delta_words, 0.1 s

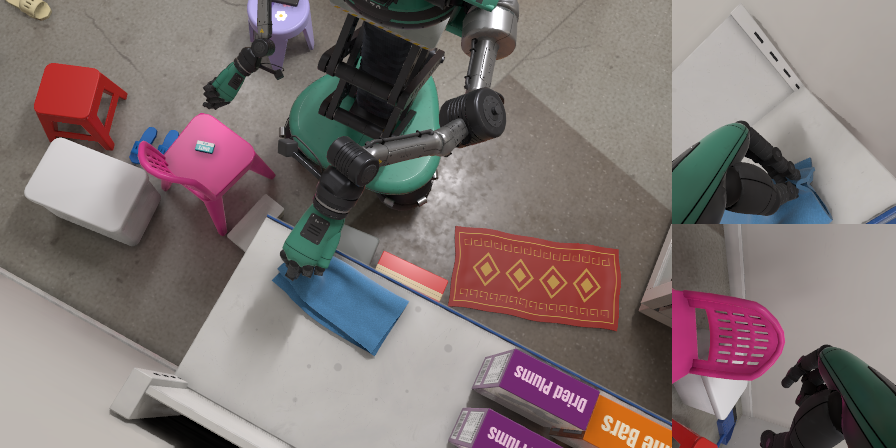R -333 1612 854, -77 61 17, -22 1 -98, 34, tips 15 13 125, 15 80 126, 7 43 74, -10 40 66, -21 39 60. L -48 1020 226, -12 97 -20, 49 24 84, 0, tips 15 -38 125, 25 -51 126, 6 -51 126, -10 -43 56, -22 -42 51. Camera 2189, 2 96 28, 100 -2 0

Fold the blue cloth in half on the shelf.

R right 0 open 1i500501500m500500500r500500500l500500500 L right 0t503475489i497509496m499509493r500501502l500500502
